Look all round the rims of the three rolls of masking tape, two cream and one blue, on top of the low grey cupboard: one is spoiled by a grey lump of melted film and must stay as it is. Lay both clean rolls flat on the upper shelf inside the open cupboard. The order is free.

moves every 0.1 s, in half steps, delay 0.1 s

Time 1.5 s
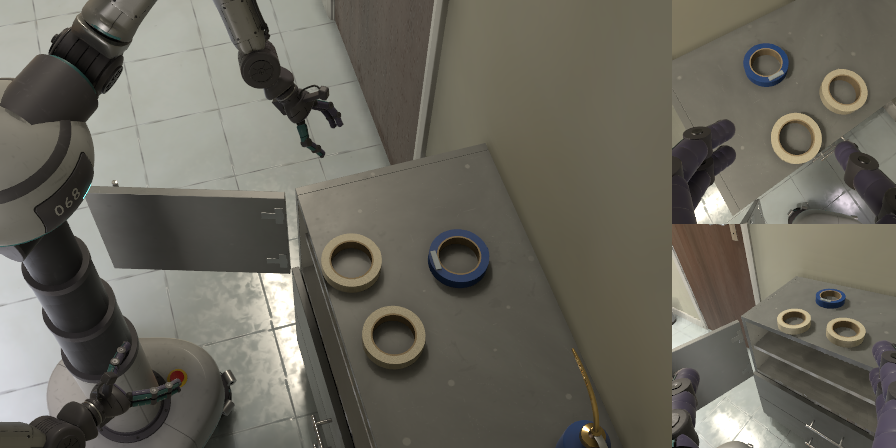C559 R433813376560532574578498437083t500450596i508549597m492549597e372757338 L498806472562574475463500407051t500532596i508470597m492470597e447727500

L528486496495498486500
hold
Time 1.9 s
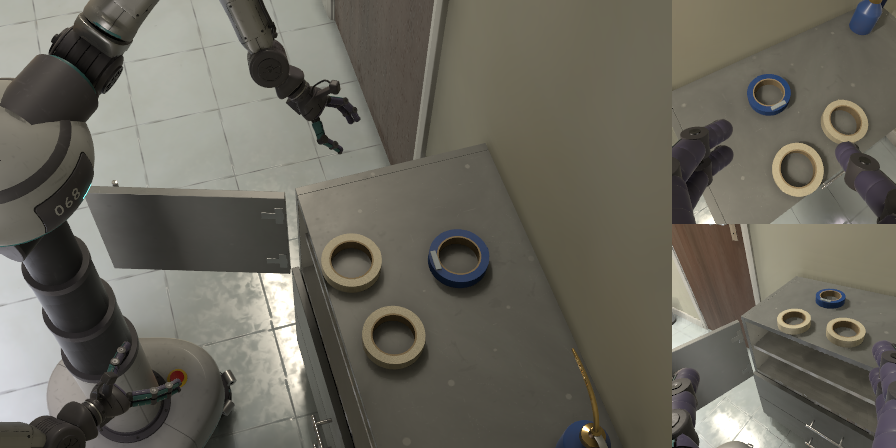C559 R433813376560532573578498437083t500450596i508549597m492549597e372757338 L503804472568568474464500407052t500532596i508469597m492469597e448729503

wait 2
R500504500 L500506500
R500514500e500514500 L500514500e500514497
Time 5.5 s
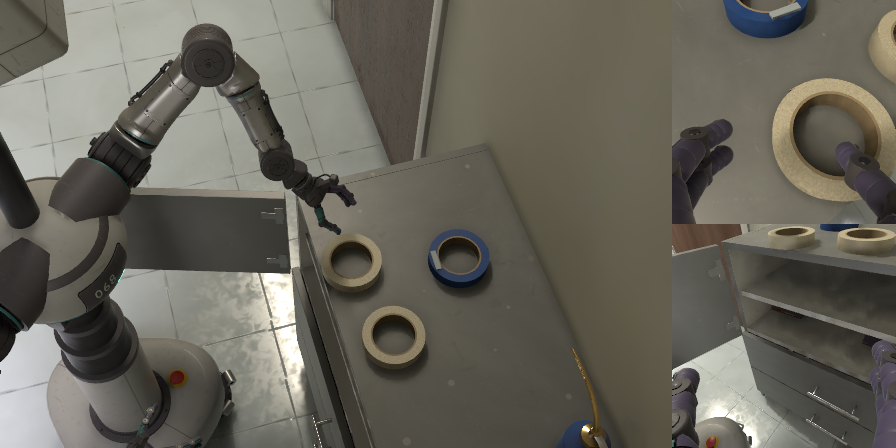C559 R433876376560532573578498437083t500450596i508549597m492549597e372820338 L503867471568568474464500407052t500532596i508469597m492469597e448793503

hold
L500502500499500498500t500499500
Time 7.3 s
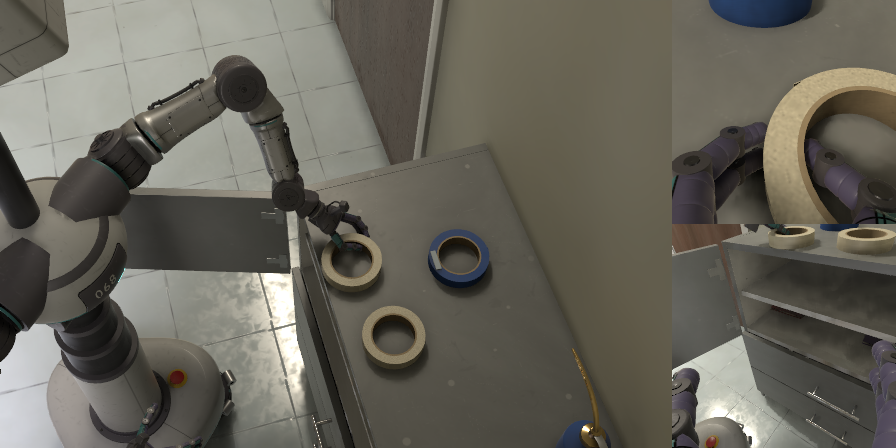C559 R433877376560532573578498437083t500450596i508549597m492549597e372821338 L512885468577556470464500407014t500513596i508488597m492488597e459815506

Lt500491496i500507497m500507497
Lt500476485i500519490m500518490
Lt500466471i500528481m500527481
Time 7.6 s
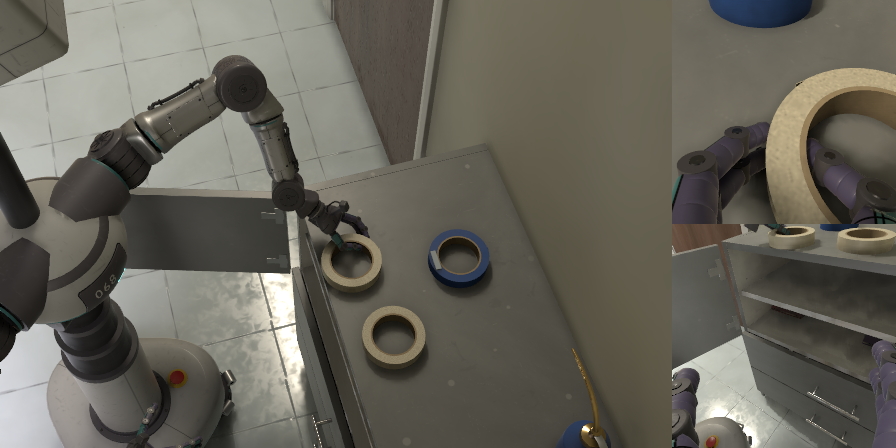C559 R433877376560532573578498437083t500450596i508549597m492549597e372821338 L512885468577556470464500407012t500513596i508489597m492490597e459815506

Lt500466467i500529479m500529479
Lt500466468
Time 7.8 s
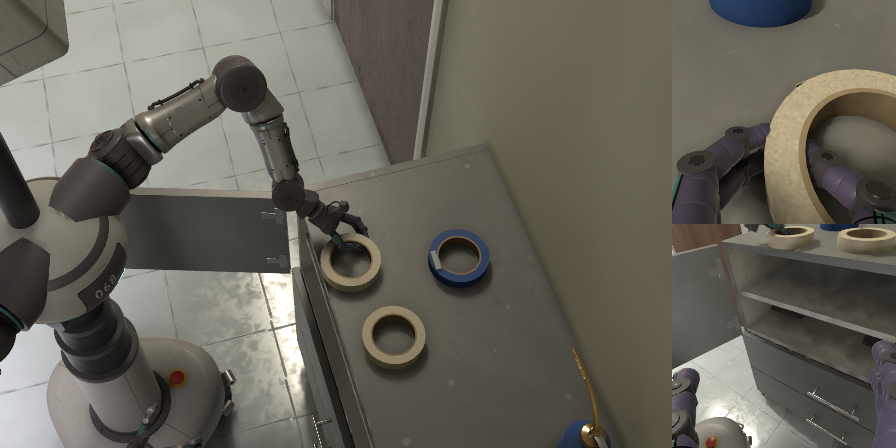C559 R433877376560532573578498437083t500450596i508549597m492549597e372821338 L512885468577556470464500407010t500512595i508490597m492490596e459816506

Lt500467469
L500496500t500468470i500529479m500530479
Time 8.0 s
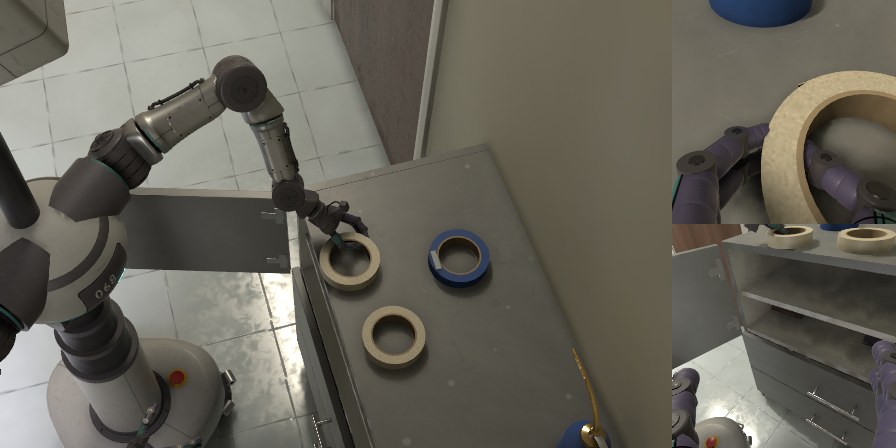C559 R433877376560532573578498437083t500450596i508549597m492549597e372821338 L512885468577556470464500407009t500511595i508490596m492490596e459816506

L500482500
L497468500
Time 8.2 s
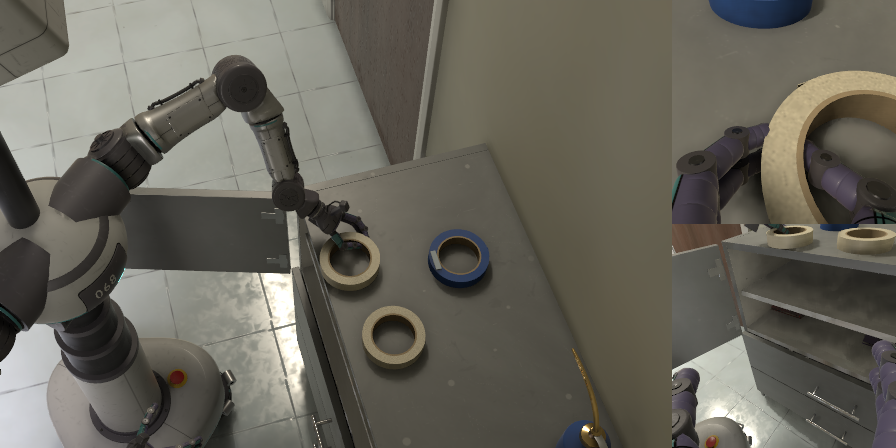C559 R433877376560532573578498437083t500450596i508549597m492549597e372821338 L512884468577556470464500407009t500511595i508490596m492490596e459815506

L494458495
L487456487500498500500
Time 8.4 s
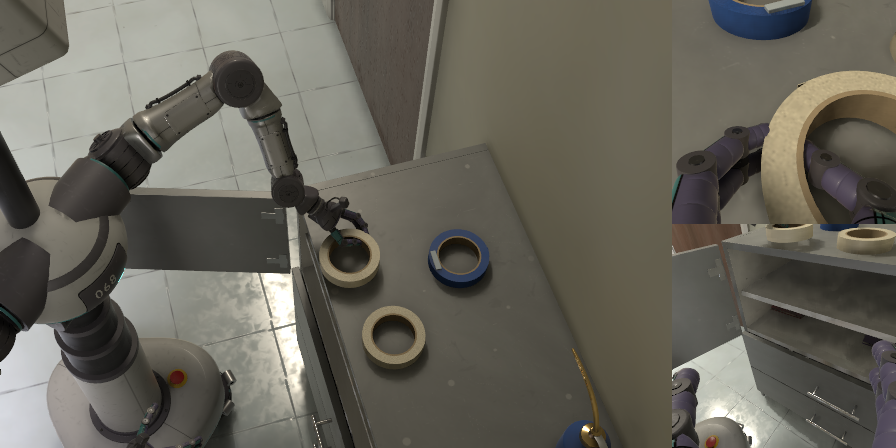C559 R433877376560532573578498437083t500450596i508549597m492549597e372821338 L511880468577556470464500407009t500511595i508490596m492490596e458813507

L475468474500492500500
L461482462500488500500
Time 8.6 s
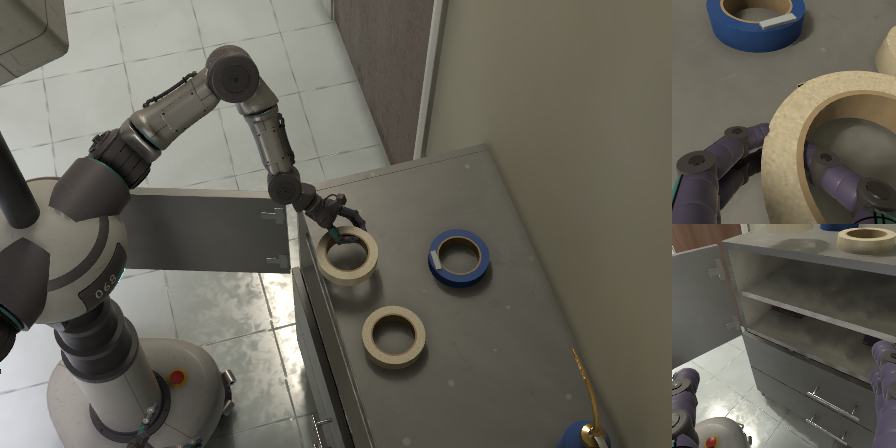C559 R433877376560532573578498437083t500450596i508549597m492549597e372821338 L510877467577556470464500407009t500511595i508490596m492490596e456809506

L447496448500484500500
L435502436500480500500
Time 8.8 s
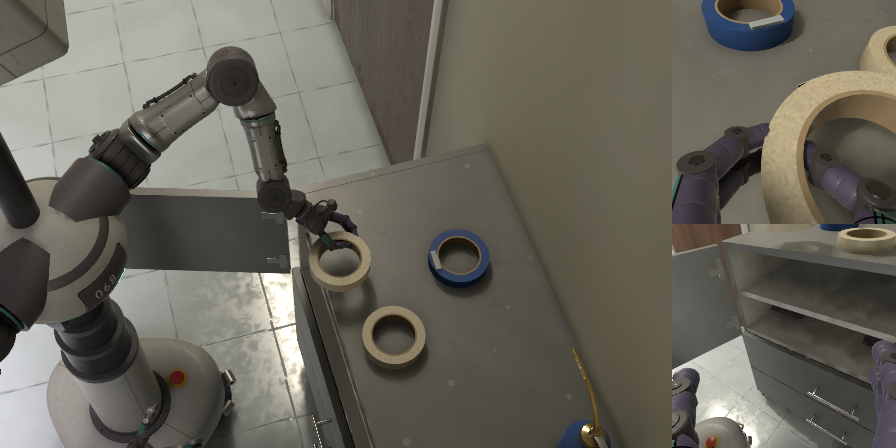C559 R433877376560532573578498437083t500450596i508549597m492549597e372821338 L505875462579556475470500405009t500510595i508490596m492490596e457805502

L428504430500480500500
L426504431498480501500
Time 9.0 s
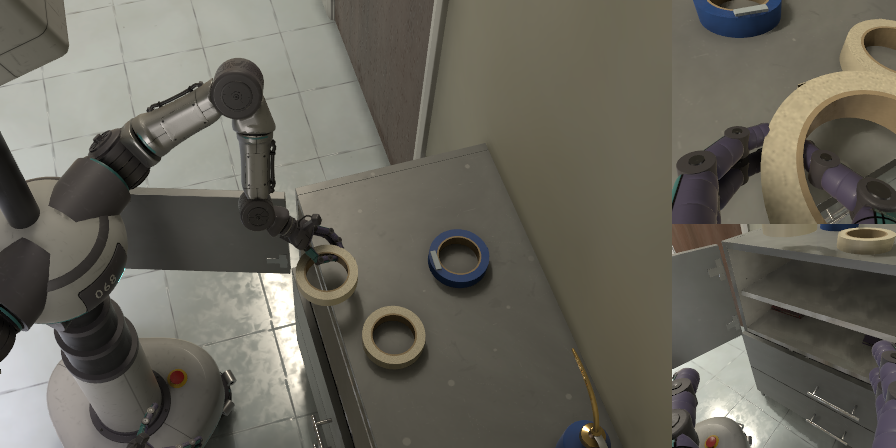C559 R433877376560532573578498437083t500450596i508549597m492549597e372821338 L498875455581556481477500403009t500510595i508490596m492490597e460804495

L433504436498482501500
L440504443500484500500
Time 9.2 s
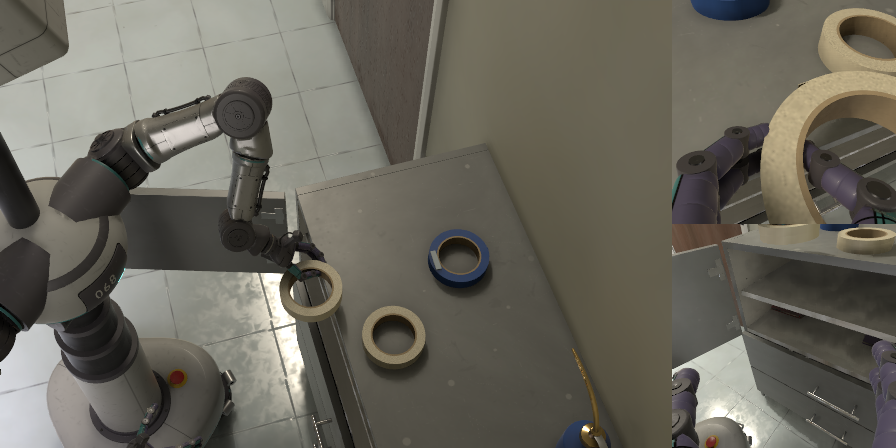C559 R433877376560532573578498437083t500450596i508549597m492549597e372821338 L490876447582556487484500401009t500510595i508490596m492490597e462805485

L454502457500488500500
L469502473500492500500t500468471m500530478
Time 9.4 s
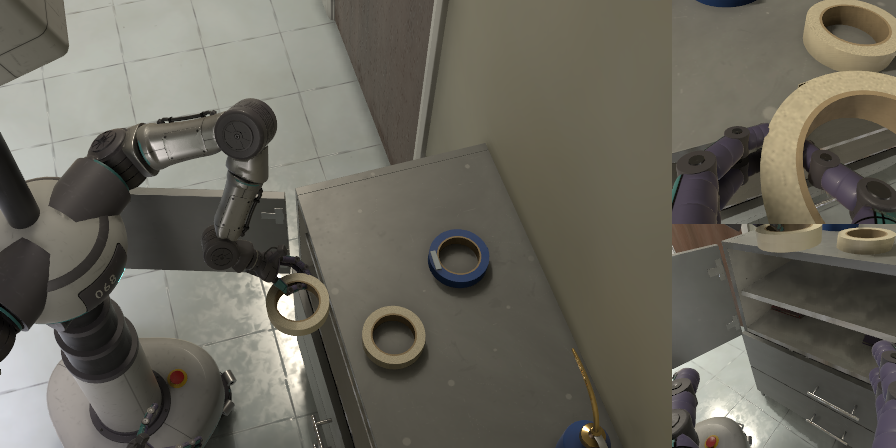C559 R433877376560532573578498437083t500450596i508549597m492549597e372821338 L485876443582556491489500401009t500510595i508490596m492490597e464807476

L486500488
hold
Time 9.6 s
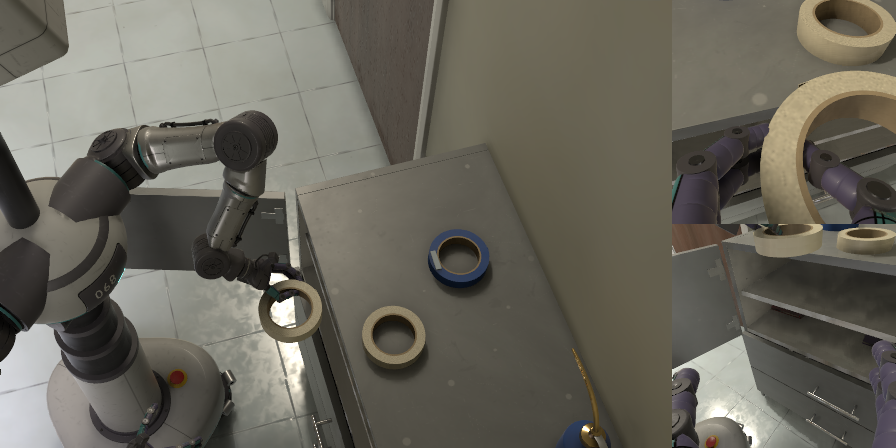C559 R433877376560532573578498437083t500450596i508549597m492549597e372821338 L481876439583556494492500400009t500510595i508490596m492490597e464808471

hold
L502518493
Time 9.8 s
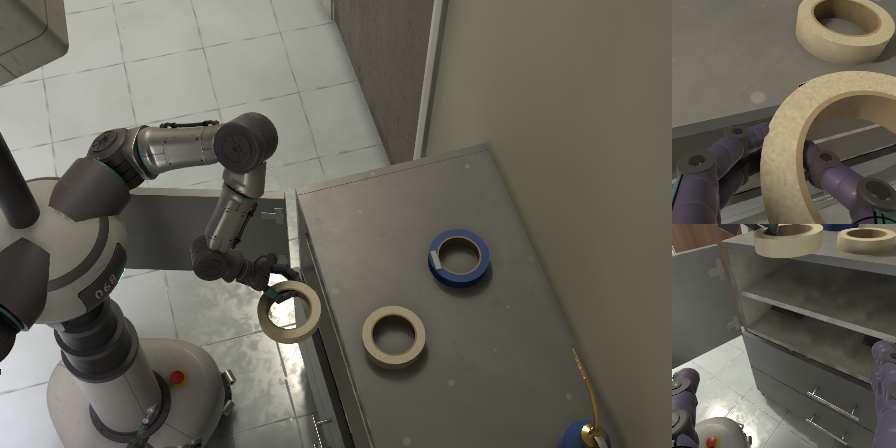C559 R433877376560532573578498437083t500450596i508549597m492549597e372821338 L481876439583556494492500400009t500510595i508490596m492490597e464808470

L506538485
L509562475
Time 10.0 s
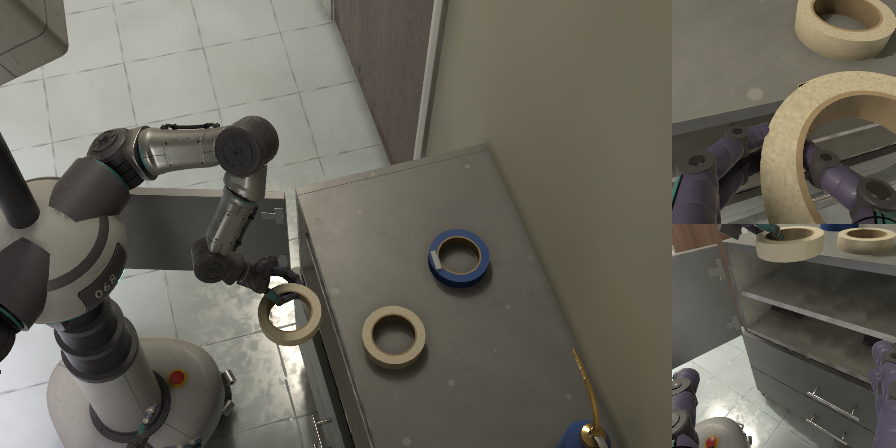C559 R433877376560532573578498437083t500450596i508549597m492549597e372821338 L482879438583556494492500400009t500510595i508490596m492490597e464809469

L512582470
L519596470500498500500
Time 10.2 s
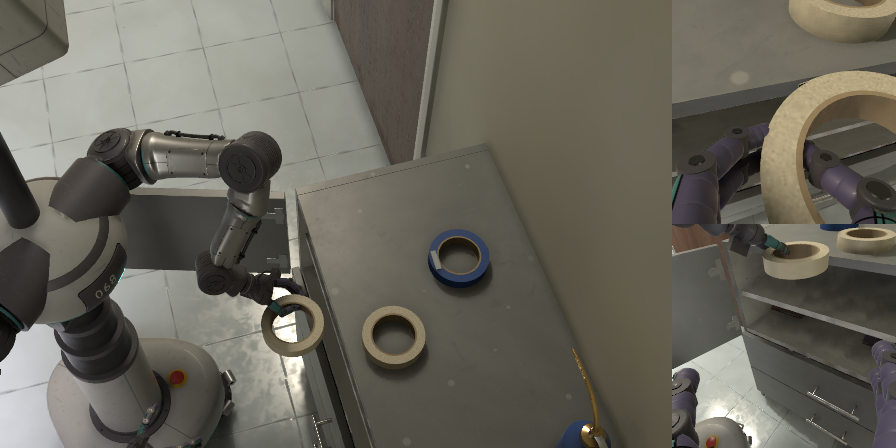C559 R433877376560532573578498437083t500450596i508549597m492549597e372821338 L483884436583556494492500400009t500510595i508490596m492490597e465815465

L526600475
L532596483500488500500
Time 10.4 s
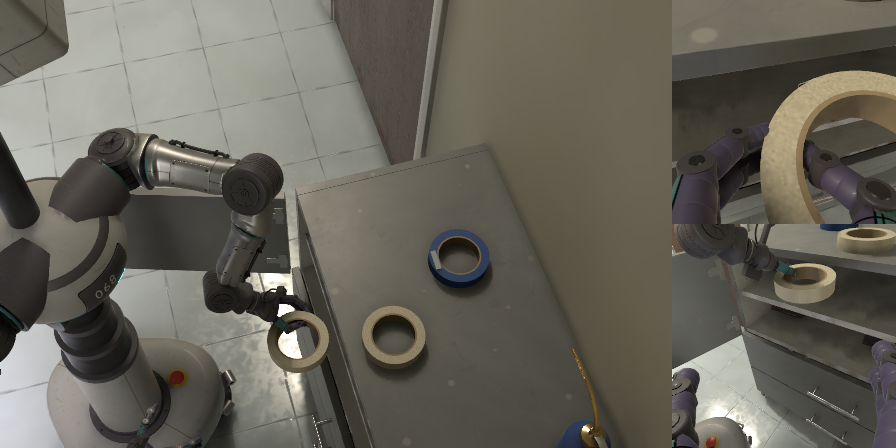C559 R433877376560532573578498437083t500450596i508549597m492549597e372821338 L485897432583556495493501400009t500510595i508490596m492490597e466824460

L537588492500478500500
L546578500500474500500
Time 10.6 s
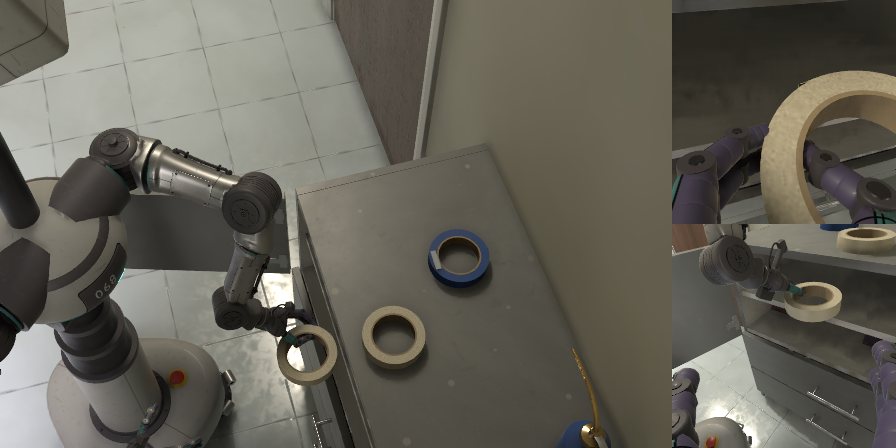C559 R433877376560532573578498437083t500450596i508549597m492549597e372821338 L489908431583556500499501400009t500510595i508490596m492490597e465833457

L552568505500476500500
L556546510500484500500
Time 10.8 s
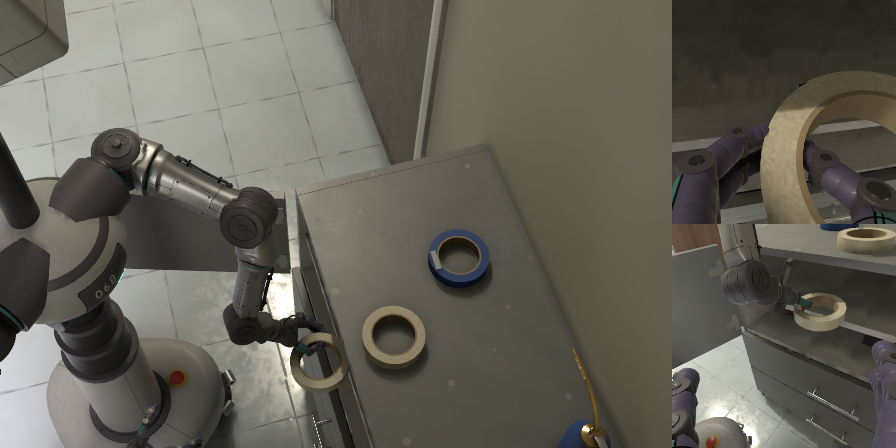C559 R433877376560532573578498437083t500450596i508549597m492549597e372821338 L494916431582556508508501400009t500510595i508490596m492490597e463841455

L559526515
L561510516499498498500t500468472m500530477
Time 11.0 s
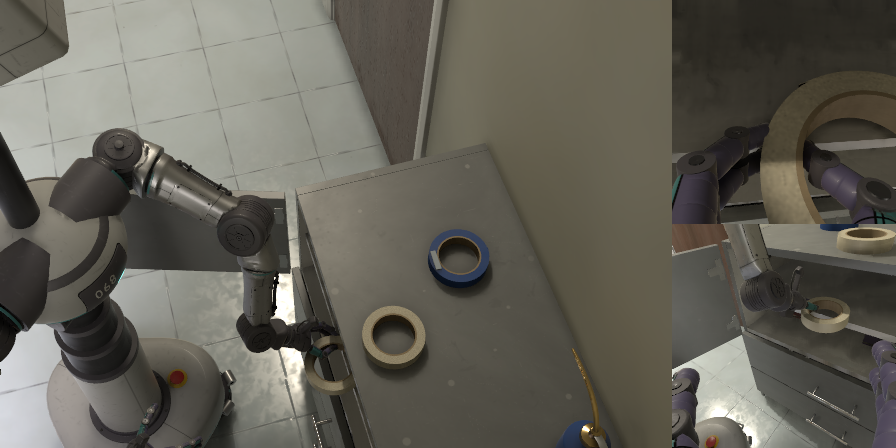C559 R433877376560532573578498437083t500450596i508549597m492549597e372821338 L500920432582556512513501401009t500510595i508490596m492490597e461847455

L562502518
L562498518
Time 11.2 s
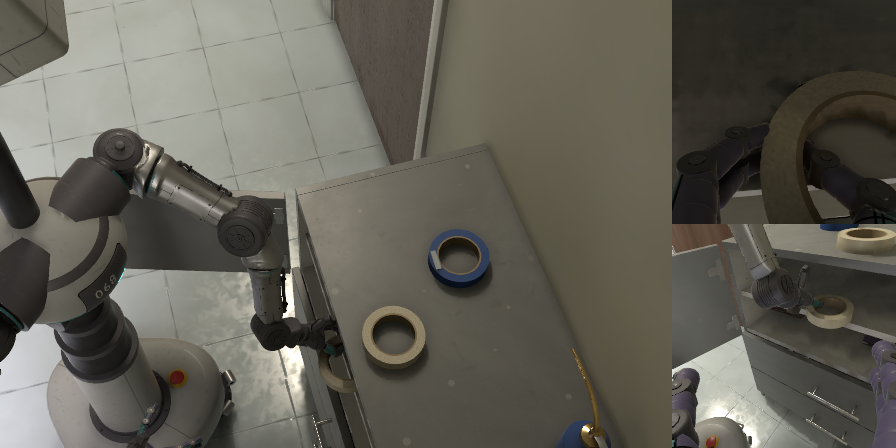C559 R433877376560532573578498437083t500450596i508549597m492549597e372821338 L507921434582556512514501401009t500510595i508490596m492490597e461849456

L559500517
L552502515
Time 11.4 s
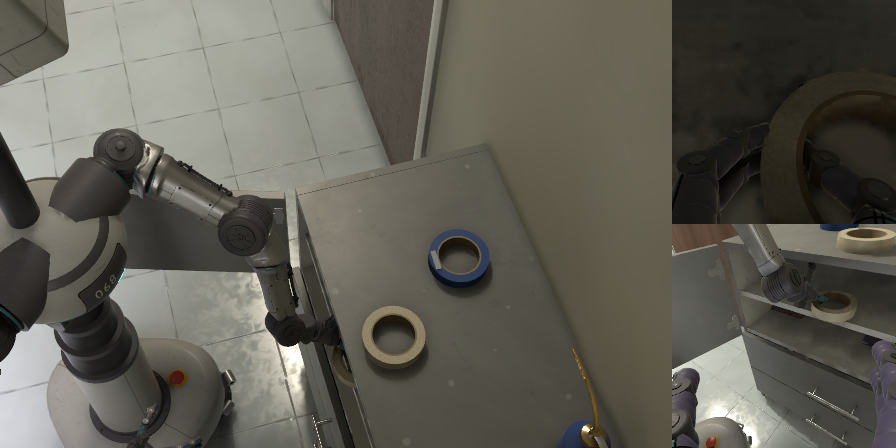C559 R433877376560532573578498437083t500450596i508549597m492549597e372821338 L512921436582556512514501401009t500510595i508490596m492490597e461851457

L545504513
L532508508
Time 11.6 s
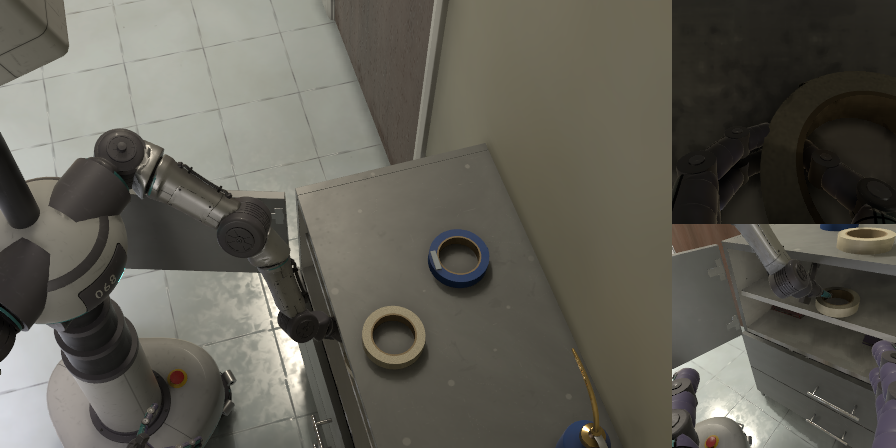C559 R433877376560532573578498437083t500450596i508549597m492549597e372821338 L518922437582556512514501401009t500510595i508490596m492490597e460853457

L516510505
L507506502
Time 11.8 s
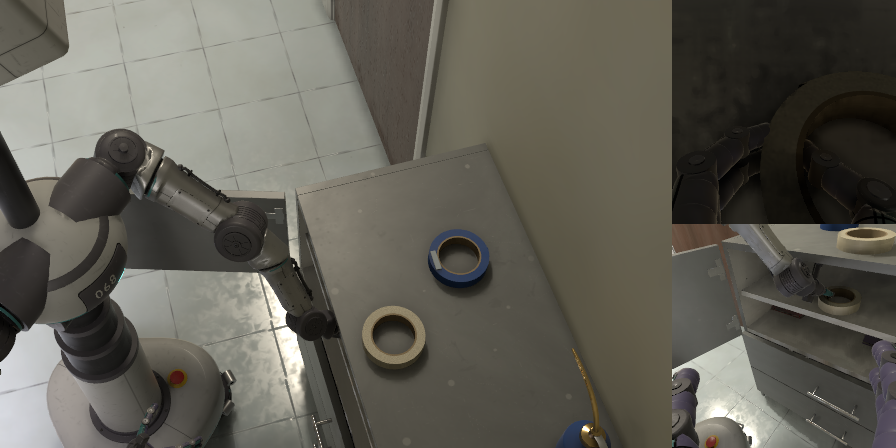C559 R433877376560532573578498437083t500450596i508549597m492549597e372821338 L522923438582556512514501401009t500510595i508490596m492490597e458857457

L501502502498500501500
hold
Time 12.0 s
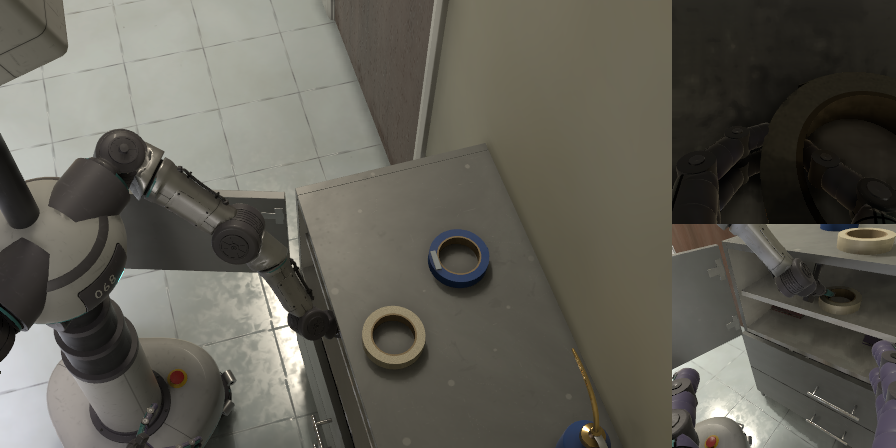C559 R433877376560532573578498437083t500450596i508549597m492549597e372821338 L523923439582556512514501401009t500510595i508490596m492490596e457858457

R500500500
Lt500473481i500524485m500525484
Lt500490495i500509496m500510496
Lt500501500i500500501m500500501
L500500500i500499500m500499500
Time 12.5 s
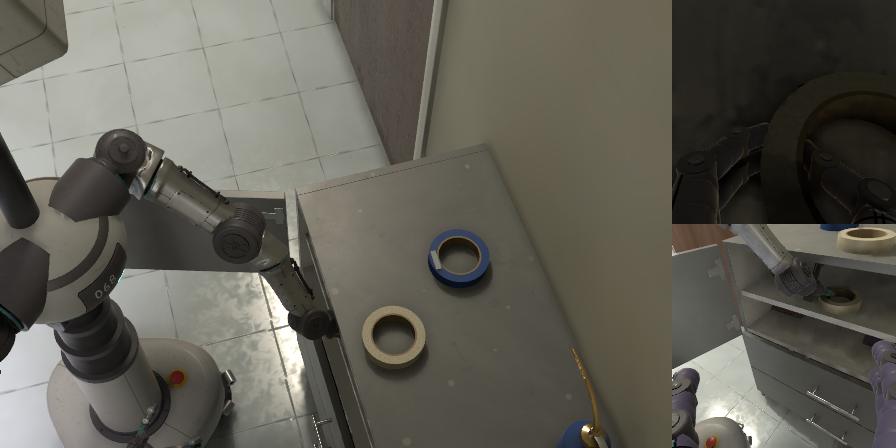C559 R433877376560532574578498437083t500450596i508549597m492549597e372821338 L523923439582556511514500401010t500511595i508490596m492489597e458858457

L497498500500500497500
L494494499502500486500t500500499i500499499m500500499
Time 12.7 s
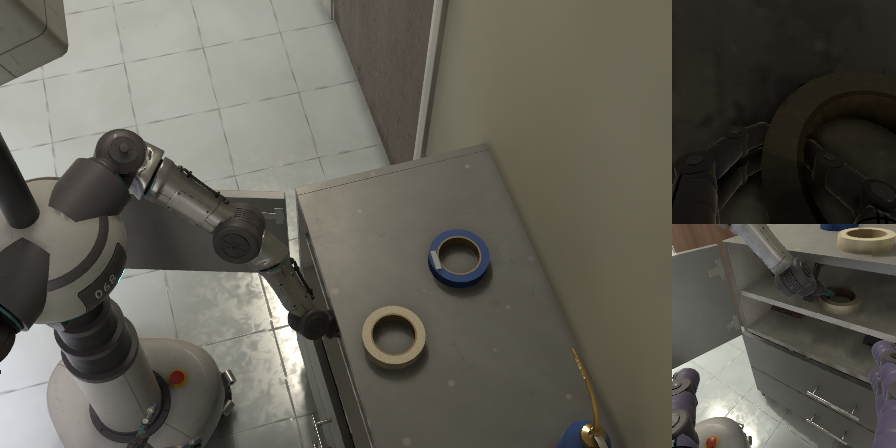C559 R433877376560532574578498437083t500450596i508549597m492549597e372821338 L523923439582556511514500401014t500513595i508488597m492488597e458858457

L493488501503500475500t500502500i500498500m500498500
L492486499505500468500t500507500i500492499m500492499
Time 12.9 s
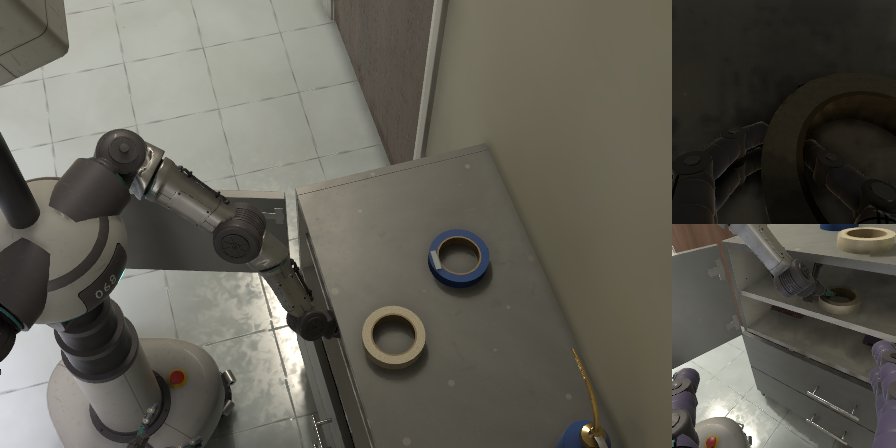C559 R433877376560532573578498437083t500450596i508549597m492549597e372821338 L522922439584552512514500401015t500513595i508488597m492487597e458858457

L490486497504500466500t500512501i500489500m500488500
L490486497503500465500t500514501i500487500m500487500
